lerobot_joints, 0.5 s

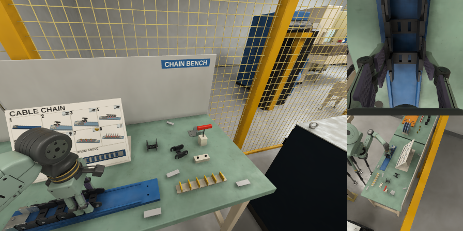R joints -95 99 70 130 72 97 58, 537 161 58, 5 0 -100, 99 -10 5, 55. Torso joints 610. Base. Head -20 31. Camera 241 -31 502, 80 -29 -52, -34 -94 0
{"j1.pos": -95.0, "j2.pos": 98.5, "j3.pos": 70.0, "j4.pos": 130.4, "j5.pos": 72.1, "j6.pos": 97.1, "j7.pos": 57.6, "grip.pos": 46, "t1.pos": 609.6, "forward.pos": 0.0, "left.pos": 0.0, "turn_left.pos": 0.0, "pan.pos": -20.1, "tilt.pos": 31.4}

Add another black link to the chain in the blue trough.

{"j1.pos": -93.4, "j2.pos": 98.5, "j3.pos": 72.9, "j4.pos": 129.8, "j5.pos": 72.8, "j6.pos": 97.5, "j7.pos": 57.3, "grip.pos": 38, "t1.pos": 609.6, "forward.pos": 0.0, "left.pos": 0.0, "turn_left.pos": 0.0, "pan.pos": -20.1, "tilt.pos": 31.4}
